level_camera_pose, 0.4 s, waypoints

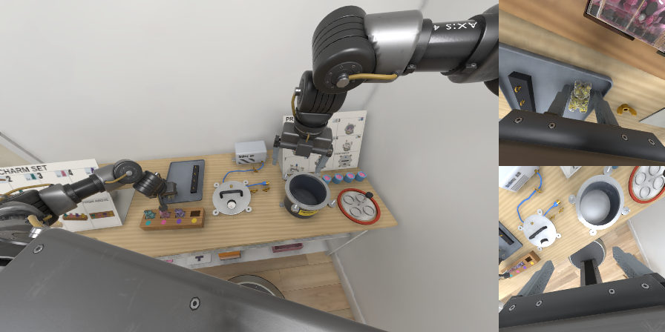R 133 359 308, 0 100 0, 97 0 -25, 110. L -376 691 404, -7 94 34, -98 0 -21, 44. Base. Camera 1493, 0 77 64, 100 0 0
R533590327500600500597500475110 L406673351493594534402500479044 B500500500

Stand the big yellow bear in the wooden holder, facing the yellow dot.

R533589327 L406674351493594534402500479044 B500500501
